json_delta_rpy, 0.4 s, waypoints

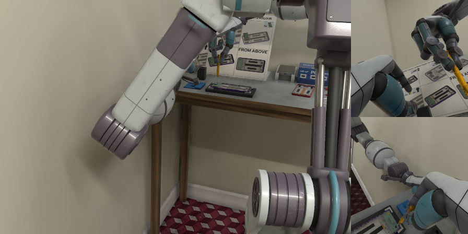R 636 252 937, -10 4 -99, -34 94 8, 0, tips 22 50 152, 25 67 154, 9 56 79. L 707 349 905, 88 -31 -36, -41 -10 -91, 12, tips 22 -35 154, 23 -82 155, 9 -54 92. Base. Camera -817 214 1254, 92 13 -37, 15 -99 3

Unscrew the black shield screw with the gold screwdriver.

{"right": {"position": {"x": 0.1, "y": -0.2, "z": -3.1}, "rotation": {"roll": -0.2, "pitch": 0.0, "yaw": 11.5}, "thumb": {"thumb_x": 3.4, "thumb_y": 16.5, "thumb_z": -6.4}, "index": {"index_x": 2.8, "index_y": -16.2, "index_z": -5.7}, "middle": {"middle_x": 0.0, "middle_y": 0.0, "middle_z": 0.5}}, "left": {"position": {"x": -0.1, "y": 0.4, "z": -0.4}, "grip": 0.11, "thumb": {"thumb_x": 0.2, "thumb_y": 0.2, "thumb_z": 0.0}, "index": {"index_x": -0.1, "index_y": -0.1, "index_z": 0.0}, "middle": {"middle_x": -0.1, "middle_y": -0.3, "middle_z": 0.3}}, "base": {"forward": 0.1, "left": 0.4, "turn_left": 0.0}}
